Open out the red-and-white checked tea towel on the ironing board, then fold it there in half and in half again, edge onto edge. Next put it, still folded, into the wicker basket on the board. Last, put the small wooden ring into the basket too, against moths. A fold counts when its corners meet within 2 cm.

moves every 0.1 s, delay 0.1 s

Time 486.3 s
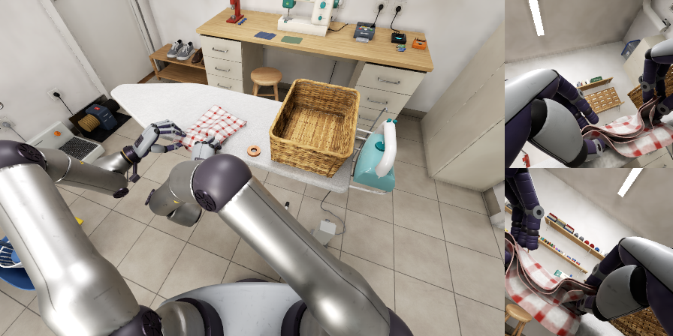C553 R463633374521550584511413549000t516543638i523558639m505559639r488553634 L435632383577544546472588462018t517469637i524435638m505434638r487431633

Lt499496500i500505500m500505500r500504500
Lt499495500i499506500m500505500r500504500
Lt500495500i499506500m500505500r500504500
Lt500495500i499506500m500505500r500504500
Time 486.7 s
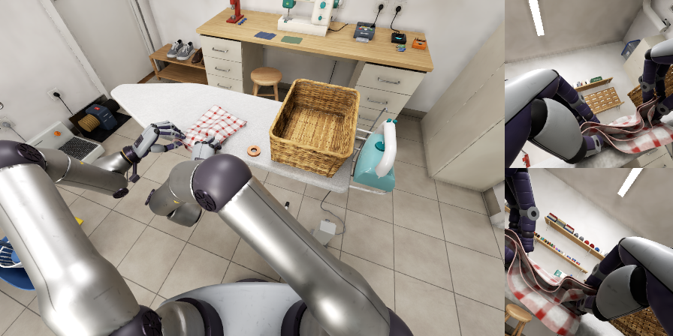C553 R463633374521550584511413549000t516543638i523558639m505559639r488553634 L435632383577544546472588462006t517464637i523442638m506441638r487436633

Lt500495500i499506499m500505500r500504500
Lt500494500m500506500r500504500
Lt500497499i500503499m500504499r500505500
Lt502481494i499512496m500506497r501507500
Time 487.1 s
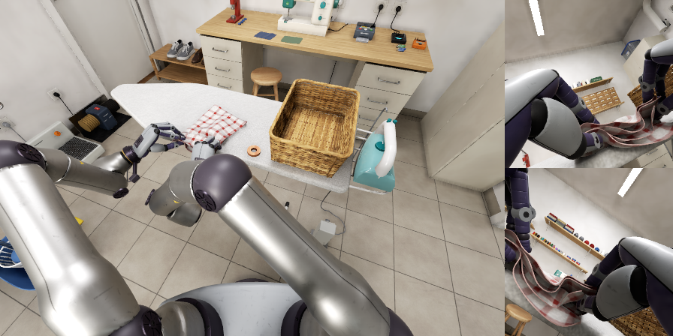C553 R463633374521550584511413549000t516543638i523558639m505559639r488553634 L435632383577544546472588462003t516464638i523444638m506444639r488442633

Lt504466486i498521491m500511494
Lt505456478i498527486m500514491
Rt505541478i498475488m500487492r500501500
R500500501t503519491i499493496m500501497r499513502
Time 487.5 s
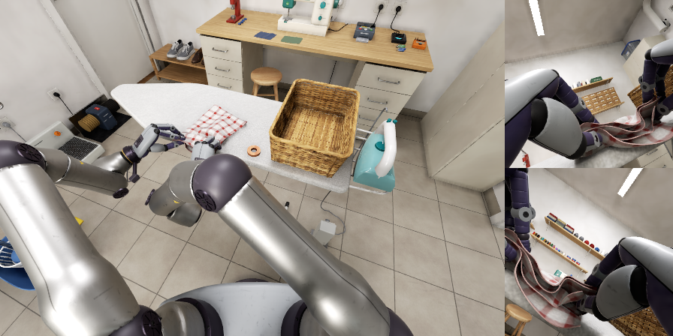C553 R463633374521550584511413549000t516543638i523558639m506559639r488553634 L435632383577544546472588462000t517461637i523444638m505444639r488447633

R500498501t500486500i502521502m500520500r498524501 Lm500514492
R501497500t500469500i502526500m500524500r497532500
R501496500t500465500i502525499m500520499 L500500500
R500496500t500480500i502516498m500514499r499513498 Lt505457478
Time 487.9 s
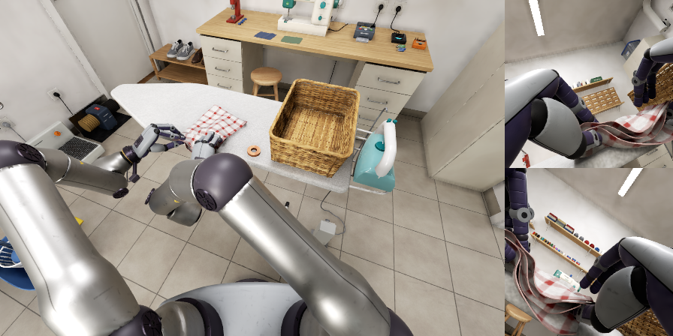C553 R464632374521550584511413549048t517518637i525583639m506583638r485585635 L435632383577544546472588462000t517461637i523444638m506444639r488447634

R501496499t500495499i501507498
R504497497i500502499m500504500
R508498496t500501500
R510499495
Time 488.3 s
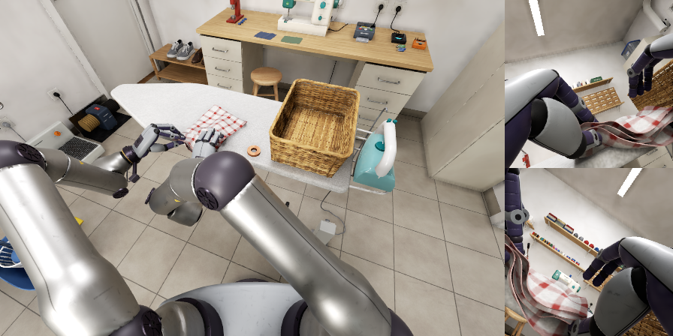C553 R465631373520550584511413549060t517513637i526589638m506590638r485590634 L435632383577544546472588462000t517461637i523444638m505444639r488447634

R511499493
R512500492
R511501492
R509504493
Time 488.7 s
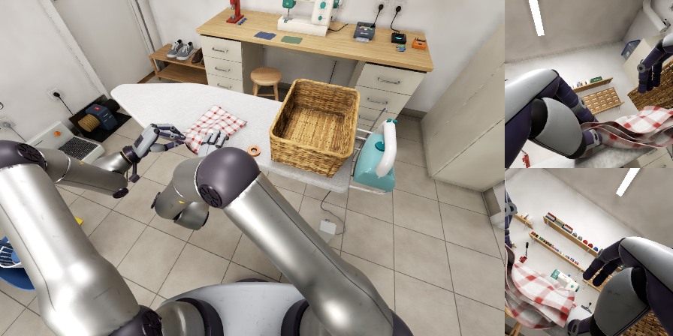C553 R470631369520550584511413549060t517513637i526589638m505590638r485590634 L435632383577544546472588462000t517461637i523444638m505444639r488447634

R506506493
R503508495
R501509497
R500510500
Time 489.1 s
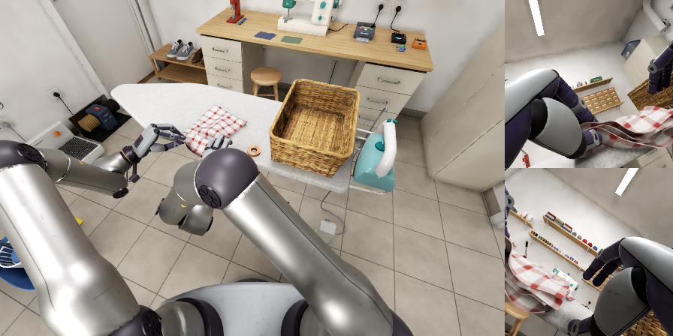C553 R472634367520550584511413549060t517513637i526589638m505590638r485590634 L435632383577544546472588462000t517461637i523444638m505444639r488447634

R499509502
R499508503
R499506502
R499504502
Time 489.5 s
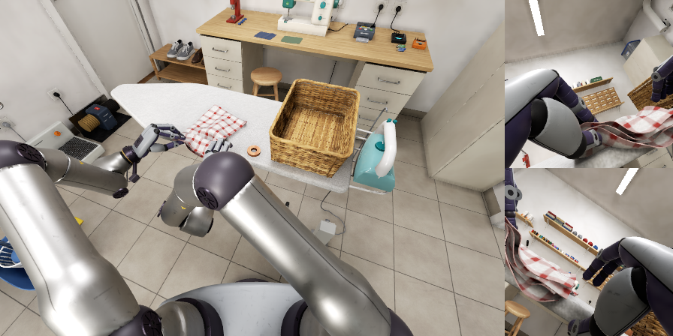C553 R472638368521550584511413549060t517513637i526589638m505590638r485590634 L435632383577544546472588462000t517461637i523444638m506444639r488447634

R499502502
hold
hold
R498501501502500500500t500498500i500502500m500502500r500502500
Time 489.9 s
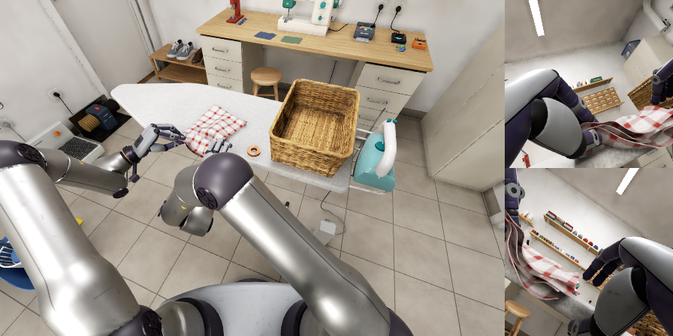C553 R471638368521550584511413549060t517513637i526589638m505590638r485590634 L435632383577544546472588462000t517461637i523444638m505444639r488447634

R495502503504500500500t500495500i500505501m500505500r500505500
R489502507504500499500
R483501510504500499500i500503500
R479501512505500499500
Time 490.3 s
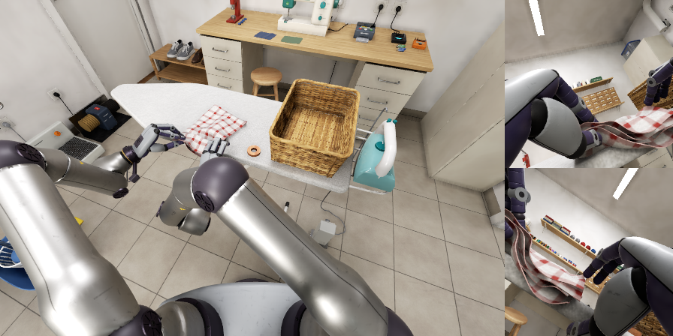C553 R467639371521545587511411544069t516509637i526594638m506595638r484594634 L435632383577544546472588462000t517461637i523444638m506444639r488447634

R479499511505500499500
R481498509
R485496506
R491493504
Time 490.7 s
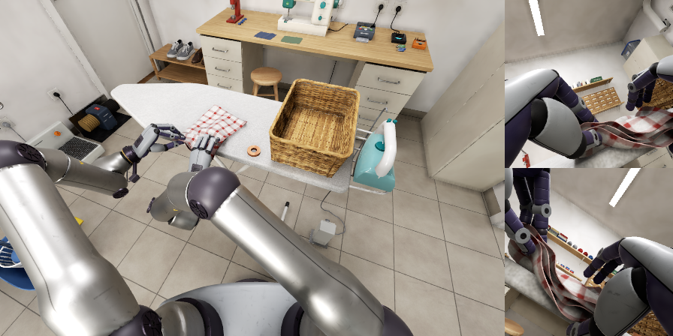C553 R459637375522541589510409540070t516508637i526594638m505595638r484595634 L435632383577544546472588462000t517461637i523444638m506444639r488447634

R496489501
R500487500
R502487499
R503487500
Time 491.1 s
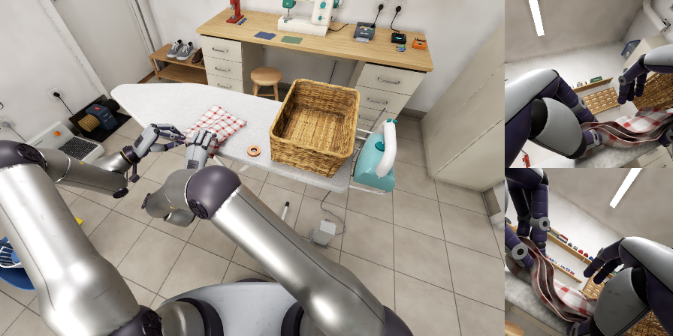C553 R458632376522541589510409540070t516508637i526594638m505595638r484595634 L435632383577544546472588462000t517461637i523444638m505444639r488447634

R503489500
R502493501
R501498500
hold
